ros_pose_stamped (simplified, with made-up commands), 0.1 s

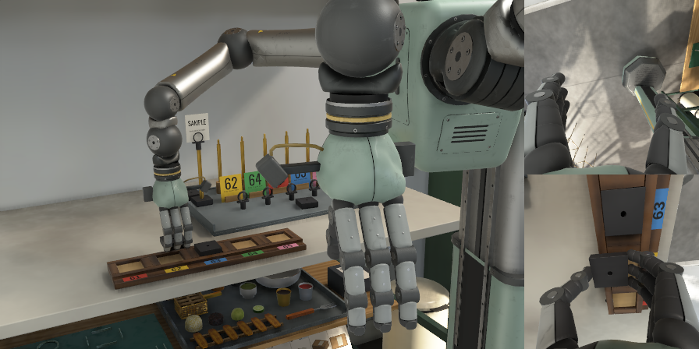R 536 -257 58, -1 0 -100, -26 97 0, 47, tips 0 -35 145, 23 29 147, 0 29 146, -23 29 146. L 333 450 284, 0 0 -100, 0 -100 0, 126, tips 0 76 145, 23 -74 147, 0 -74 147, -23 -74 147. Base. Camera 489 926 527, -13 -95 -27, -99 14 -3
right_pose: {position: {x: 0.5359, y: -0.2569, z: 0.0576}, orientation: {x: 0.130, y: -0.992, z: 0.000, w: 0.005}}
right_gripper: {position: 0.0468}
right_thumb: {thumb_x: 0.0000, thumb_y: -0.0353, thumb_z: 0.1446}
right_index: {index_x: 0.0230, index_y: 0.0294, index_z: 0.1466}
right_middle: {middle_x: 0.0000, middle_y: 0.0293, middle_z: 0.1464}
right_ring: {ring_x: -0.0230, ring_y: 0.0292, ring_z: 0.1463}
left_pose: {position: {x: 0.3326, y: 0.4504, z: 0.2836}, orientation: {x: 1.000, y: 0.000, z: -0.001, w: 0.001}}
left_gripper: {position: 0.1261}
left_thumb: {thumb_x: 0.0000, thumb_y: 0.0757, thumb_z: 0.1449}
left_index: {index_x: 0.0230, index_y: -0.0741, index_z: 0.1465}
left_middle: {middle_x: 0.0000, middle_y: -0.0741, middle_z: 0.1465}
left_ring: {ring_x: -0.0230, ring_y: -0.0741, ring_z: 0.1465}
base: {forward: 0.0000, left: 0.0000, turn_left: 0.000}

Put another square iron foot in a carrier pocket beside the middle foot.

right_pose: {position: {x: 0.5414, y: -0.2457, z: 0.0557}, orientation: {x: 0.129, y: -0.992, z: -0.001, w: 0.004}}
right_gripper: {position: 0.0324}
right_thumb: {thumb_x: 0.0000, thumb_y: -0.0194, thumb_z: 0.1408}
right_index: {index_x: 0.0230, index_y: 0.0206, index_z: 0.1444}
right_middle: {middle_x: 0.0000, middle_y: 0.0205, middle_z: 0.1445}
right_ring: {ring_x: -0.0230, ring_y: 0.0205, ring_z: 0.1444}
left_pose: {position: {x: 0.3325, y: 0.4503, z: 0.2837}, orientation: {x: 1.000, y: 0.000, z: -0.001, w: 0.001}}
